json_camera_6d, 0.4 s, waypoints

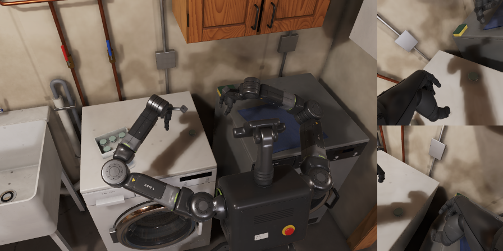R 163 -77 1417, -24 74 63, -29 -67 68, 28, tips 15 17 124, 15 76 126, 6 44 74, -10 40 66, -21 39 60. L -93 -13 1398, 1 71 71, -11 70 -70, 35, tips 15 -13 124, 15 -81 125, 6 -44 75, -10 -40 66, -21 -39 60. Camera 1081, -1 -71 -70
{"right": {"position": [0.163, -0.077, 1.417], "rotation": [-0.926, 0.023, -0.376, -0.294, -0.670, 0.682], "gripper": 0.028, "thumb": [0.015, 0.017, 0.124], "index": [0.015, 0.076, 0.126], "middle": [0.006, 0.044, 0.074], "ring": [-0.010, 0.040, 0.066], "little": [-0.021, 0.039, 0.060]}, "left": {"position": [-0.093, -0.013, 1.398], "rotation": [0.994, 0.073, -0.085, -0.112, 0.703, -0.703], "gripper": 0.035, "thumb": [0.015, -0.013, 0.124], "index": [0.015, -0.081, 0.125], "middle": [0.006, -0.044, 0.075], "ring": [-0.010, -0.040, 0.066], "little": [-0.021, -0.039, 0.060]}}

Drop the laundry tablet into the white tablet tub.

{"right": {"position": [0.324, -0.100, 1.438], "rotation": [-0.963, 0.062, -0.261, -0.231, -0.685, 0.691], "gripper": 0.028, "thumb": [0.015, 0.017, 0.124], "index": [0.015, 0.076, 0.126], "middle": [0.006, 0.044, 0.075], "ring": [-0.010, 0.040, 0.066], "little": [-0.021, 0.039, 0.059]}, "left": {"position": [-0.001, -0.011, 1.428], "rotation": [0.983, 0.122, -0.134, -0.181, 0.691, -0.700], "gripper": 0.035, "thumb": [0.015, -0.012, 0.124], "index": [0.015, -0.081, 0.125], "middle": [0.006, -0.043, 0.074], "ring": [-0.010, -0.040, 0.067], "little": [-0.021, -0.039, 0.060]}}
